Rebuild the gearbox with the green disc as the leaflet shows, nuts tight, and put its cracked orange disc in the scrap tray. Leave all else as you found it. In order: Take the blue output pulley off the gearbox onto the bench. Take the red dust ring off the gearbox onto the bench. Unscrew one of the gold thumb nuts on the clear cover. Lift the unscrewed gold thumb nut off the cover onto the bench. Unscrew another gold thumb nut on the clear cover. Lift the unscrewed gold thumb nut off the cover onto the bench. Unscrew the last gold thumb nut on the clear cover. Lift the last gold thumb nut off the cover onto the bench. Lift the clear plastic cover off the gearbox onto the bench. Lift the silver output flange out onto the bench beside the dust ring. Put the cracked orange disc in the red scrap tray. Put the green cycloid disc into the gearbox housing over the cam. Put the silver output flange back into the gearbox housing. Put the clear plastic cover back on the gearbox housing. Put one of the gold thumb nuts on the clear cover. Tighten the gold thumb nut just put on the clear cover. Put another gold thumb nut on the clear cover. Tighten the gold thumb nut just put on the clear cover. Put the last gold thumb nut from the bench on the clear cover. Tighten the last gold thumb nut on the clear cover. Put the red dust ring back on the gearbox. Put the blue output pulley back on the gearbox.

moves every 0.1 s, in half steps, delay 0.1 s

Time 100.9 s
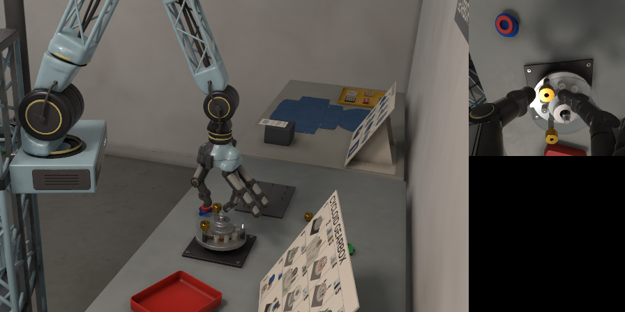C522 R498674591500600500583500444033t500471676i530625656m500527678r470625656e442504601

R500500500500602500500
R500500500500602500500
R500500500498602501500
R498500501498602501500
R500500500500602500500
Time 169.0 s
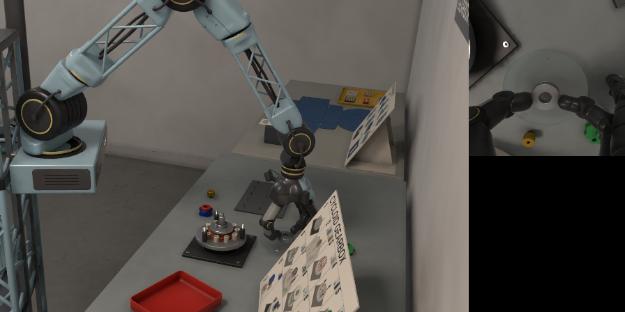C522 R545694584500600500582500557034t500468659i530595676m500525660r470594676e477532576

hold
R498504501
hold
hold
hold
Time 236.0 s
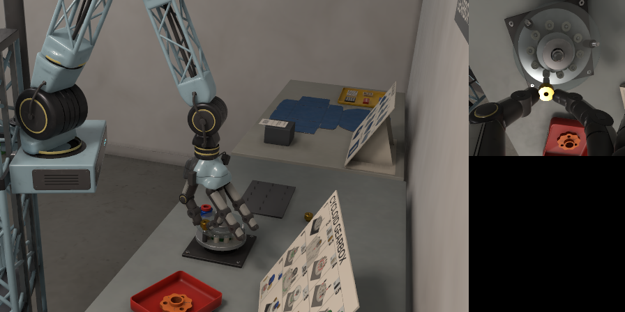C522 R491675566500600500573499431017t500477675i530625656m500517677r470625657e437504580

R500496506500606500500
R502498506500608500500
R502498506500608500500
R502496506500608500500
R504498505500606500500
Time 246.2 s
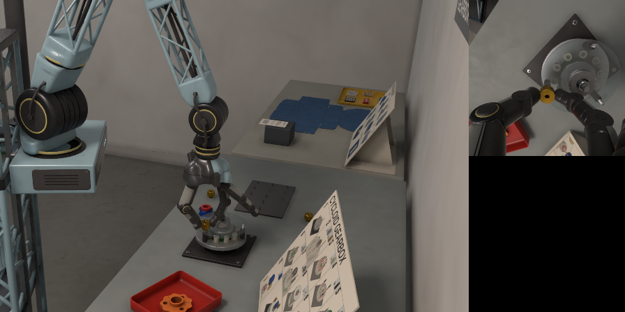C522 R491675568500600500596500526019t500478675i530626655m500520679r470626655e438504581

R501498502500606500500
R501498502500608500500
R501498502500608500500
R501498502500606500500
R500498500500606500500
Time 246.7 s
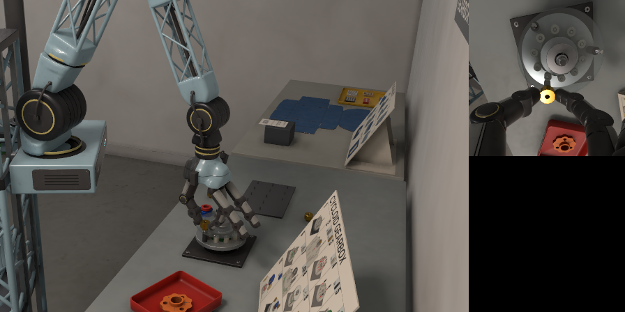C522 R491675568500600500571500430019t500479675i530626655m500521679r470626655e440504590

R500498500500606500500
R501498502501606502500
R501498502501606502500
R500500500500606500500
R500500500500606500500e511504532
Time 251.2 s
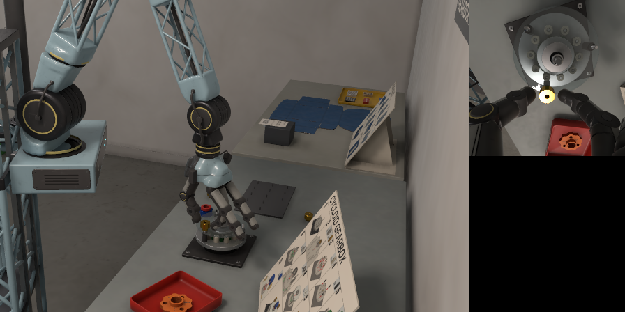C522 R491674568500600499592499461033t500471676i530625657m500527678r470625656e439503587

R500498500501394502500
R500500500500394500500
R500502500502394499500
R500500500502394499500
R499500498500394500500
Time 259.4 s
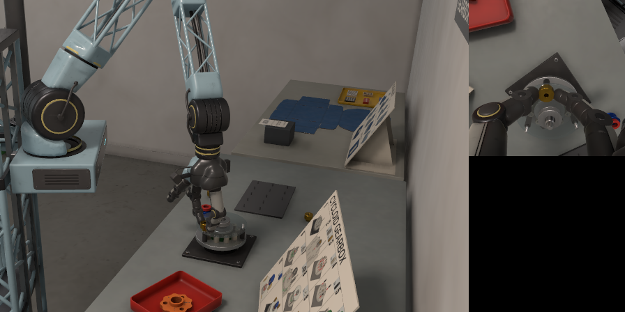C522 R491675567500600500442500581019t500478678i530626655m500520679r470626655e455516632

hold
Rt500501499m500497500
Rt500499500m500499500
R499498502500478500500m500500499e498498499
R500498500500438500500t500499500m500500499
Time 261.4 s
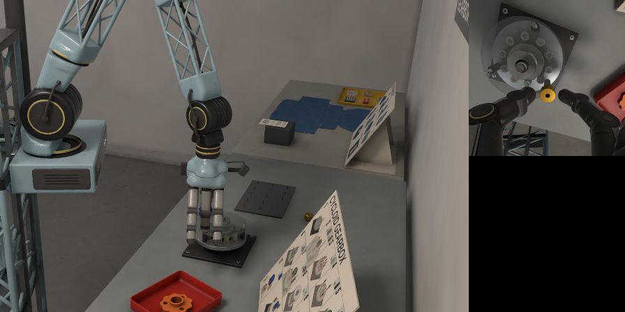C522 R491675568500600500522500402033t500471676i530625657m500528678r470625656e443504597

R500500500500394500500
R499500498500394500500
R499500498500394500500
R500500500500394500500
R500500500501394502500
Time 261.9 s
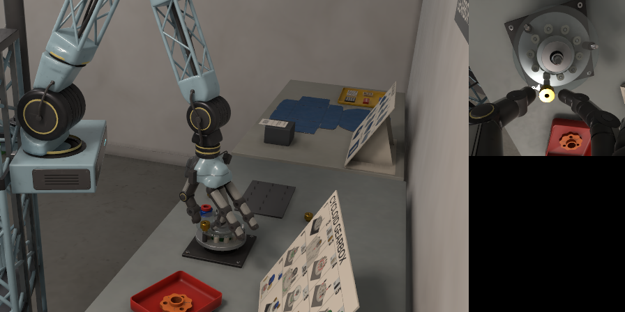C522 R491674568500600499592499461033t500471676i530625657m500528678r470625656e440503589

R500500500501394502500
R500500500500394500500
R499500498502394499500
R499500498502394499500
R499500498500394500500
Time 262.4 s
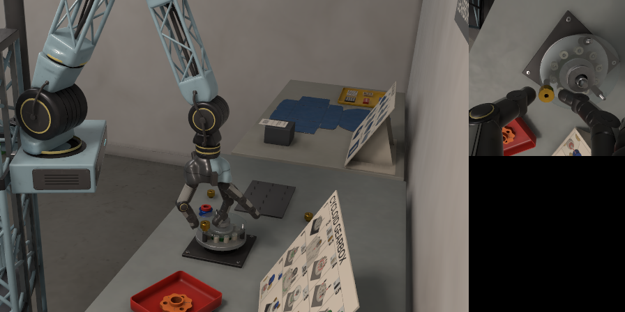C522 R491675568500600500581500559033t500471676i530625657m500528678r470625656e437504580

R498500501500394500500
R500500500500394500500
R500500500500394500500
R500500500500392500500
R500500500500394500500
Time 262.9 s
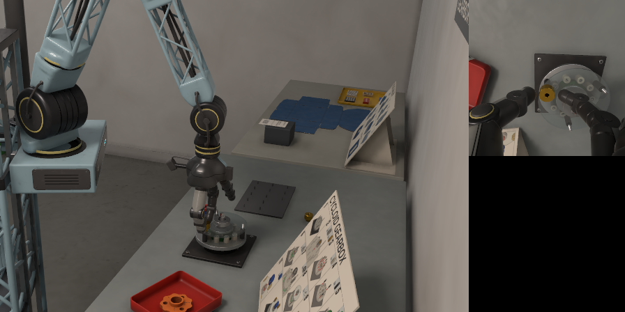C522 R491675568500600500509500600033t500471676i530625657m500528678r470625656e435504571

R502500499500394500500
R502502499500394500500
R500500500500394500500
R500500500500394500500
R500500500500394500500
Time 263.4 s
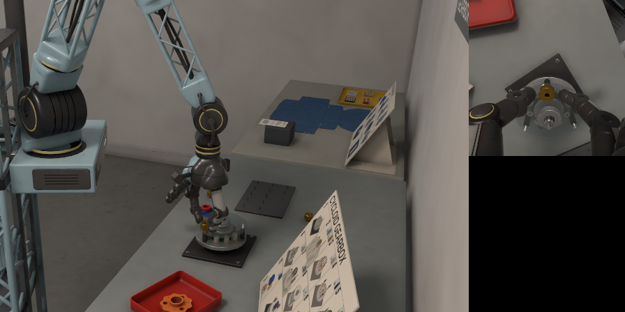C522 R491675568500600500425500566033t500471676i530625657m500528678r470625656e432506561

R500502500500394500500
R500502500500404500500
R500502500500424500500
R500502500500440500500
R499502502500446500500e491516461
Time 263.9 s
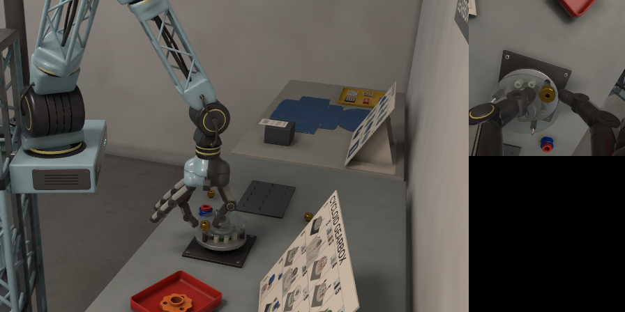C522 R492675568500600500401500485033t500471676i530625657m500528678r470625656e430509551

R500502500500460500500
R499500498500480500500e493512473
R500500500
hold
hold
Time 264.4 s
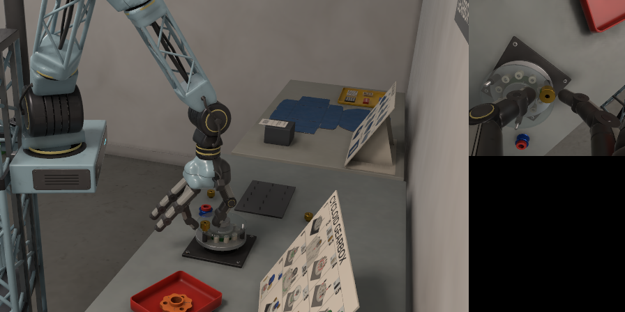C522 R491675567500600500406500467033t500471676i530625657m500528678r470625656e428512545

Rt500508500i500501499m500495501r500501499
hold
Rm500494501
Ri500501499m500493499
Rt500505500m500492499
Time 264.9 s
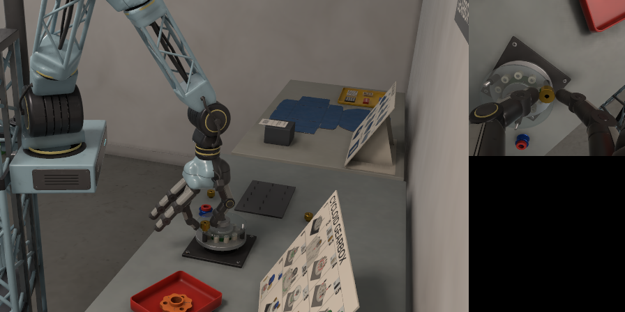C522 R491675568500600500405500467022t500477676i530626656m500522679r470626656e428512545

Rt500507499m500491498
Rt500508499m500491498
Rt500510498m500490497
Rt500510497m500489496
Rt500511496
Rt500511494
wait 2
R498500501500542500500
R498500501500584500500
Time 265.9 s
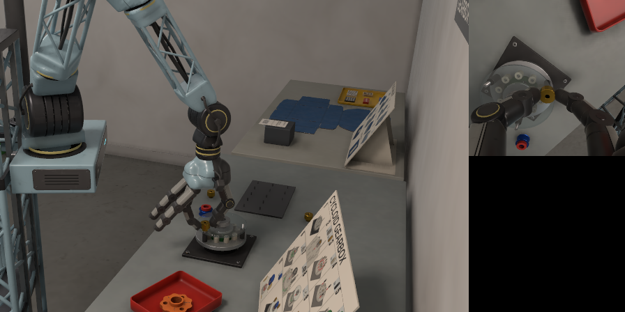C522 R492675568500600500403500476018t500479676i530626655m500520679r470626655e429511546

R499498502500608500500
R498498501500608500500
R498498501500608500500
R499498502500608500500
R499498502500608500500
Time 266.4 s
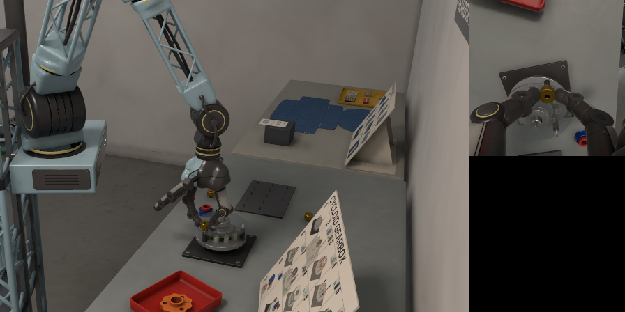C522 R491675567500600500423500564019t500479675i530626655m500521679r470626655e432507559

R499500502500608500500
R499498502500608500500
R501498502499608498500
R501498502500608500500
R501498502500608500500
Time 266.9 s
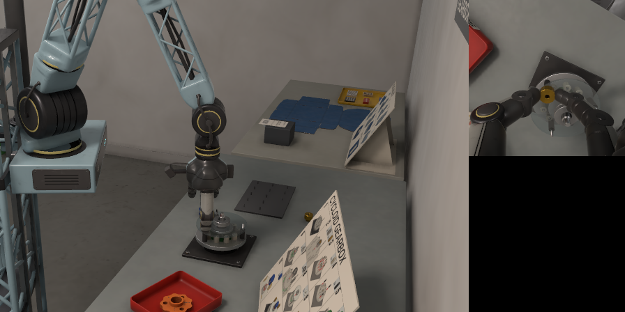C522 R491675567500600500508500600019t500479675i530626655m500520679r470626655e435505569

R501498502500608500500
R501498502498606501500
R501498502498606501500
R501498502500608500500
R501498502500608500500
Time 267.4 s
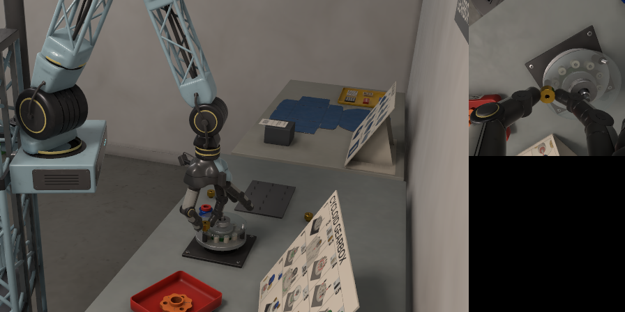C522 R491675567500600500590500544019t500479675i530626655m500521679r470626655e438504579

R501498502500606500500
R501498502500606500500
R501498502500606500500
R501498502500608500500
R501498502498608501500
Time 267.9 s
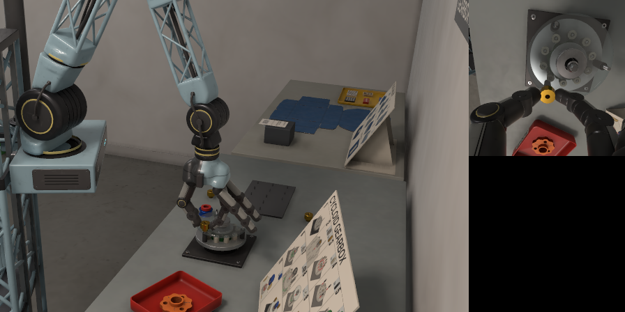C522 R491675568500600500592500462019t500479675i530626655m500521679r470626655e440504587

R500498500498606501500
R502498499500606500500
R502498499500608500500
R500498500500608500500
R501500502500608500500
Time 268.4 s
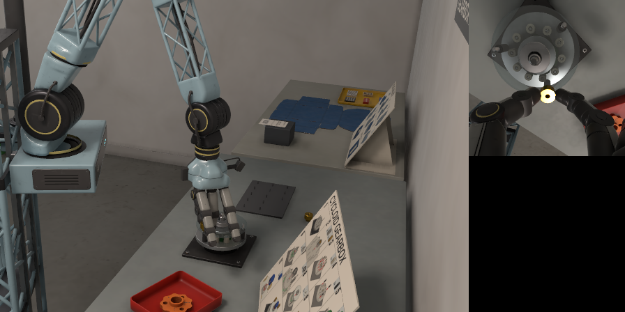C522 R491675568500600500523500403019t500479675i530626655m500522680r470626655e443505596

R500500500501608502500
R502500499501606502500
R502500499500606500500
R503500497499608498500
R501500498500608500500
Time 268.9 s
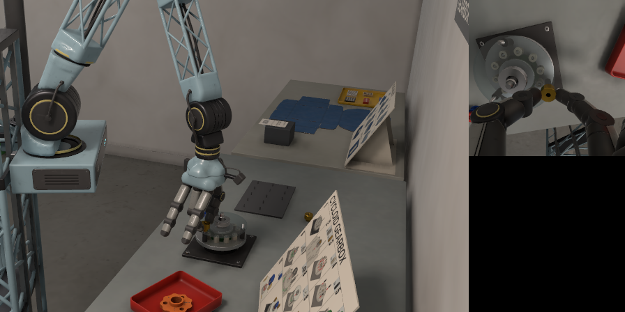C522 R491675568500600500435500424019t500480675i530626655m500522680r470626655e446506606

R499500498500608500500
R501500498498608501500
R500500494500608500500
R499500498500606500500
R498502499500606500500
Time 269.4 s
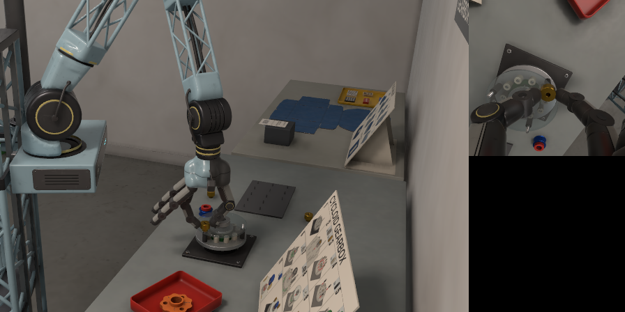C522 R492675568501600500400501508018t500480675i530626655m500521679r470626655e450510619

R496502495501608502500
R496502495501608502500
R496502499501600502500
R493500498498566501500
R491500496500528500500t500500502
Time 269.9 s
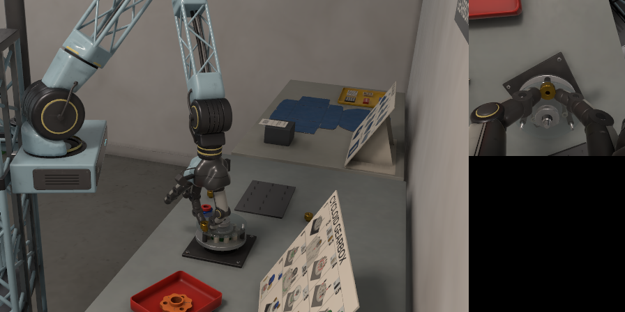C522 R492675568500600500440500580018t500479675i530626655m500521679r470626655e455516632

hold
Rt500500503m500489497
Rt500503501m500491497
R498502499t500502500m500496499
Rt500501498m500501500
Rt500500498
Rt500499499m500501500
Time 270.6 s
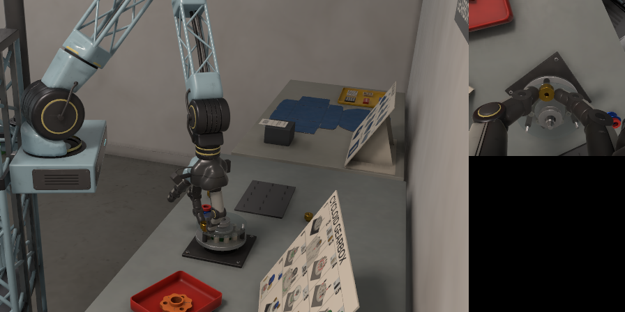C522 R492675568500600500442500581022t500476677i530626655m500521679r470626655e455516632

Rm500501500
Rt500498500m500502500
Rt500495500m500505500
Rt500492499i500499501m500506499r500499501
R500490500t500496499
R500472500m500502499e485500527
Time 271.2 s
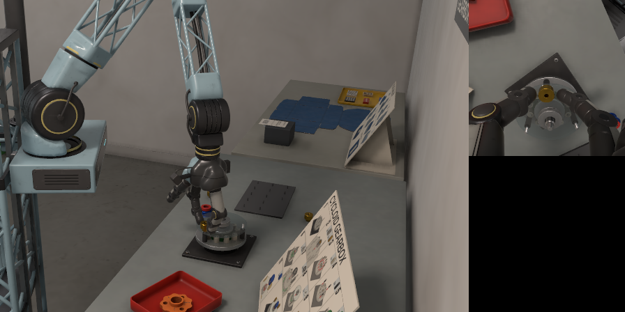C522 R491674568500600500441500581034t500470676i530626656m500527679r470625656e455516632

R499458504500496500500i500499501e475502546
R500456515500488500500t500501500e470502556
R499464535500470500500e467504561
R500480560498448501500e460500559
R499498585498428501500e447486535
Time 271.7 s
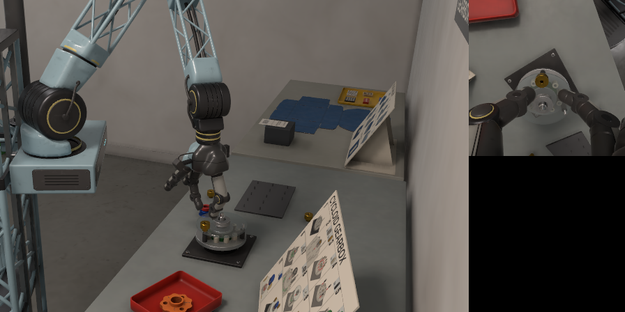C522 R491666574500600500427500568033t500471676i530625657m500527678r470625656e447516645

R500508599500414500500
R499512602500406500500
R500512599500404500500
R498512592501404502500e460470469
R500510581502404501500
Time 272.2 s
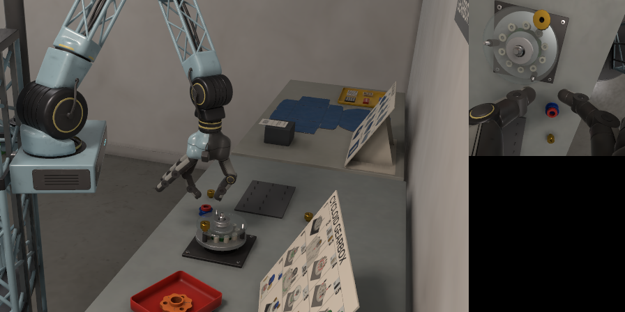C522 R491669599500600499400500494033t500471676i530625657m500527678r470625656e434509644

R501508572502404499500
R500506568502406499500
R499506563502406499500
R500506554502406499500
R501506548502406499500
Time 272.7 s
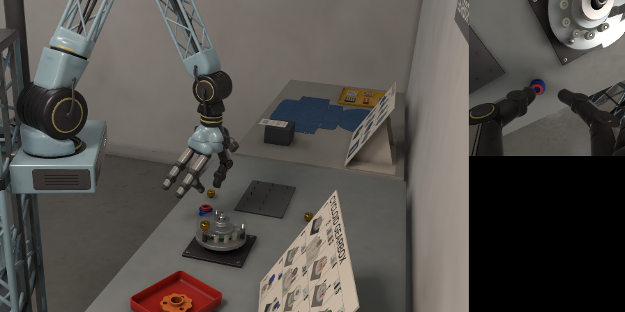C522 R491671617500600499445500416033t500471676i530625657m500527678r470625656e430505637

R500506546500406500500
R499504540500404500500
R500504537502404499500
R500504537502406501500
R500504537501406502500
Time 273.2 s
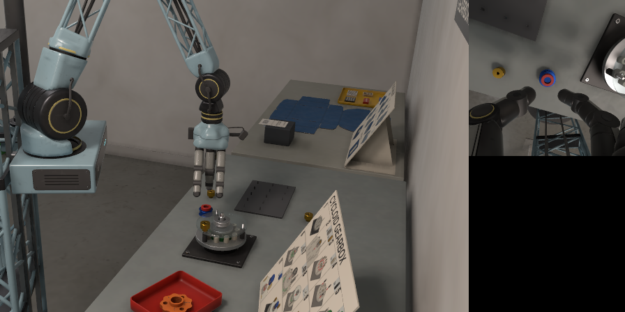C522 R491672626500600499518499402033t500471676i530625657m500527678r470625656e431504632

R500504537500406500500
R499504535502406499500
R499504535502406499500
R500504537501404502500
R498504538501404502500
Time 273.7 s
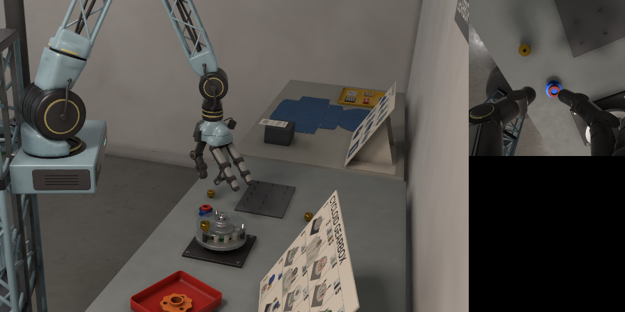C522 R491673636500600499590500455033t500471676i530625657m500527678r470625656e433504629

R499504535500406500500
R501504535502406499500
R500504537502406499500
R500506537501406502500
R499506535501404502500
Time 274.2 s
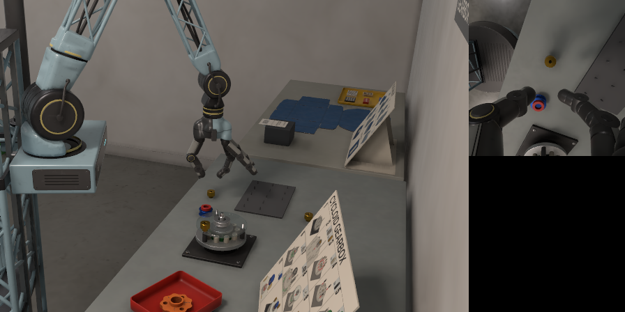C522 R491674645500600499596500529033t500471676i530625657m500527678r470625656e436505626

R499512535501408502500
R501522533502414499500
R499532525502432499500
R498540517502458499500
R500532506500482500500
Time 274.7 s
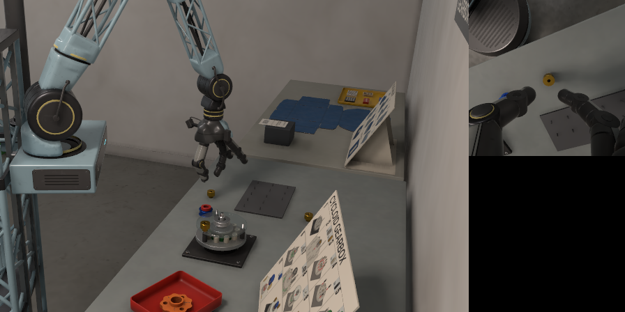C522 R491681652500600500558500581033t500471676i530625657m500527678r470625656e445509626

R501518502
hold
hold
hold
R502514499
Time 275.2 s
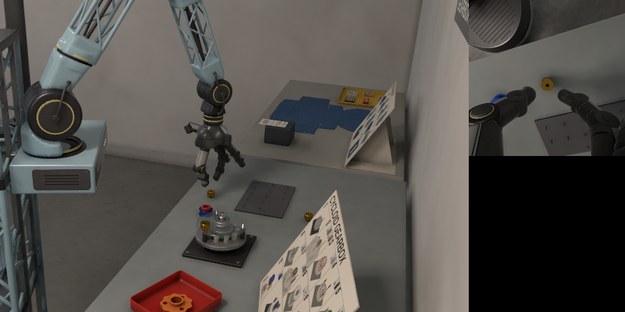C522 R491683652500600499556500583033t500471676i530625657m500527678r470625656e447510627

R502530499
R502540501
R502540501
R500534500
R499526498
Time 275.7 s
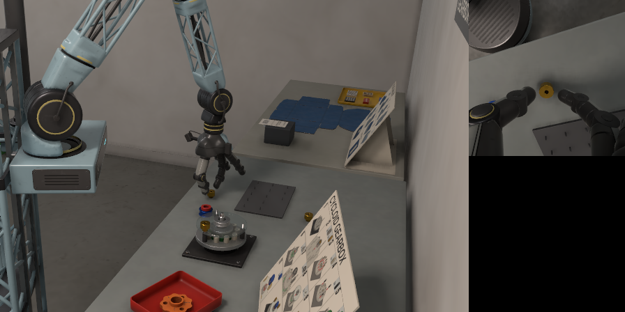C522 R491692652500600499556501583033t500471676i530625657m500527678r470625656e454515631

R500514500
R500504500
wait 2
Rt500504500m500496500
Rt500505500m500494500
Rt500505500
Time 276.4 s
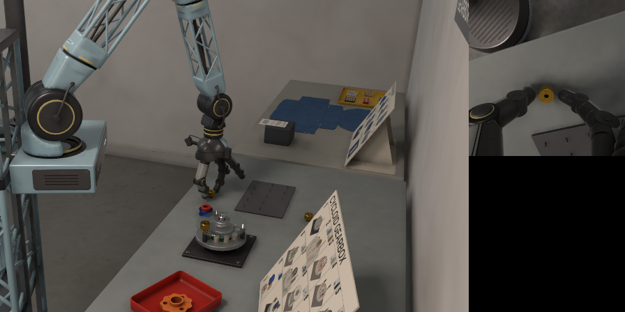C522 R491693652500600499556500583028t500473676i530625657m500524678r470625656e455516631

Rt500505500m500494500
Rt500505500m500494500
Rt500501500m500494500
Rt500507498i500498502m500489496r500497503
Rt500514494i500495505m500479490r500493506
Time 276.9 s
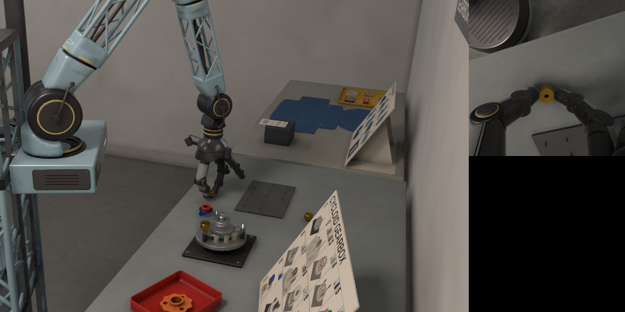C522 R491693652500600499556500583021t500476676i530625657m500520679r470625656e455516631

Rt500520491i500492506m500471485r500493506
Ri500492507m500473487r500493506
R499492498500498500500t500520492i500492506m500472487r500492506
R501478496500494500500i500492506r500492506
R502466485502480499500t500519493i500492506r500492506
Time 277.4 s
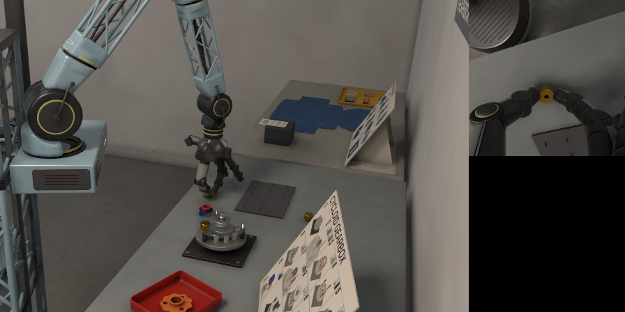C522 R491693652500600499556501583017t500478675i530614665m500519678r470615665e454515630

R504460468502460499500i500492505r500492505
R503464451500440500500e483476438
R507468442500430500500e488480433
R507472442500424500500i500496502r500496502
R506474440499424502500i500494503r500495503
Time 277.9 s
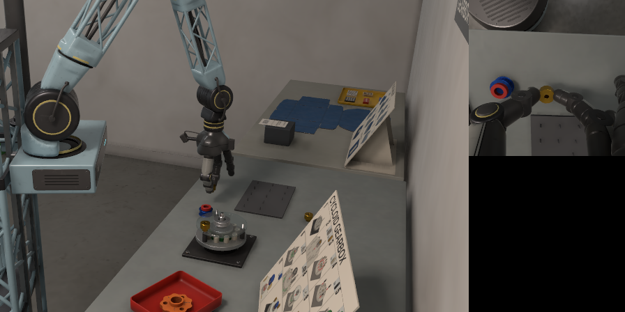C522 R493683641501600500508500600017t500478675i530604672m500519678r470605672e450509614

R506476440498426501500
R507476444500428500500i500495502m500471487r500496502
R505476445500428500500i500496502
R507476442500428500500i500496502
R505476443500428500500i500497501r500498501
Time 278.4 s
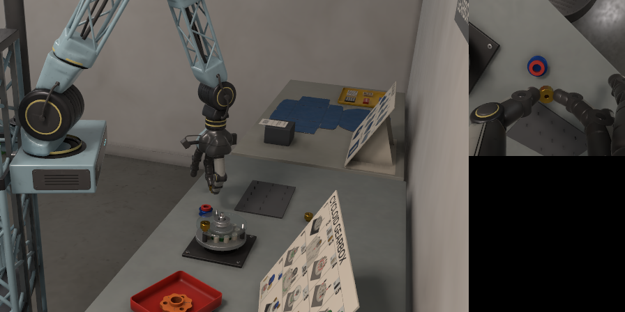C522 R494678628500600500451500587017t500478675i530597675m500519678r470599675e446506597

R505476443500428500500
R505476445500428500500
R507478444498428501500
R507478444498428501500
R505476443500428500500
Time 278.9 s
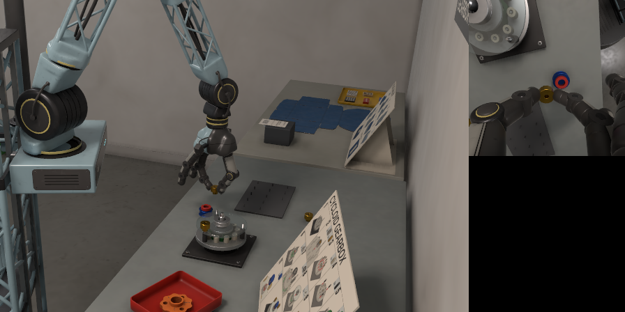C522 R495672614500600500409500541017t500479675i530595676m500518678r470597676e440505582

R505476443500428500500
R506478446500432500500
R505484459500444500500
R504488468500458500500
R503490472500466500500
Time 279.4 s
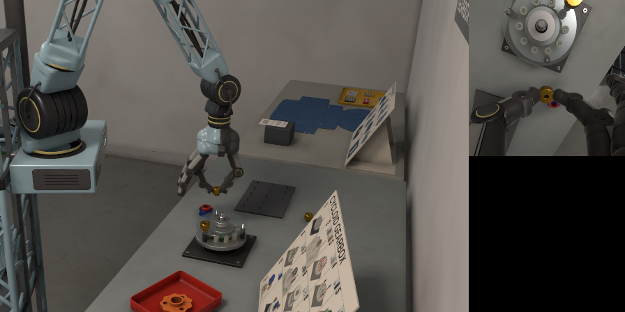C522 R497667601500600500401500485016t500479675i530595676m500518678r470597676e434504571

R503490474500468500500
R503492474500468500500e489506466
R501500475498468501500e497520437
R501510473498466501500e504536403
R503516474500468500500e509548390
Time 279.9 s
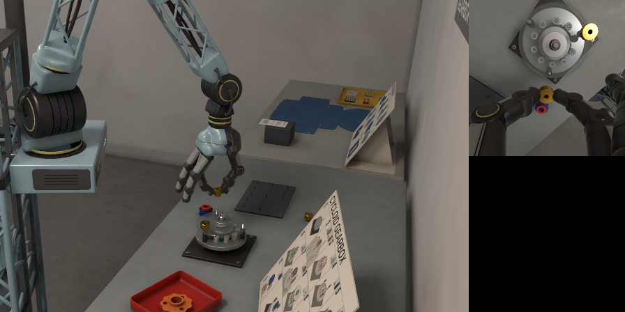C522 R497666594500600499411500455016t500479675i530595676m500518678r470597676e432508557

R503526482502480499500e518550408
R501534496e527542439
R501526502e522524473
Re509508493
hold
